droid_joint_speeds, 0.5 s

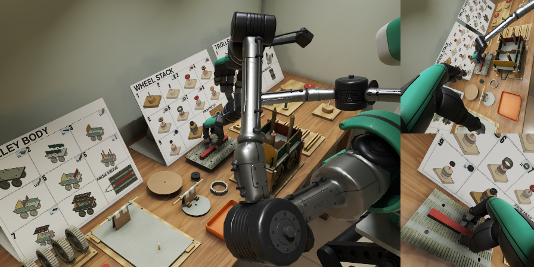R joints 81 -6 -86 45 51 -56 45, 638 113 32, -5 -2 -100, 97 26 -5, 12, tips 15 31 125, 24 57 126, 6 58 126, -10 40 66, -21 39 60. L joints 107 95 -48 124 117 -95 9, 321 311 414, 0 0 -100, -87 50 0, 96, tips 15 12 123, 21 -106 124, 4 -106 125, -13 -107 122, -28 -104 102. Torso joints 234. Base. Camera -204 829 812, 66 -51 -55, -61 -79 1

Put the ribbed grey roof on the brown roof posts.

[0.14, 0.08, 0.11, 0.20, 0.05, -0.22, -0.01, 1.00, 0.002, 0.020, -0.007, -0.002, -0.007, -0.003, 0.000, -0.005, -0.005, 0.000, 0.000, -0.006, 0.002, 0.000, -0.005, 0.00, 0.00, 0.00, 0.00, 0.00, 0.00, 0.00, 0.00, 0.000, 0.000, 0.000, 0.000, 0.000, 0.000, 0.000, 0.000, 0.000, 0.000, 0.000, 0.000, 0.000, 0.000, 0.000, 0.000, 0.000, 0.000, 0.000]
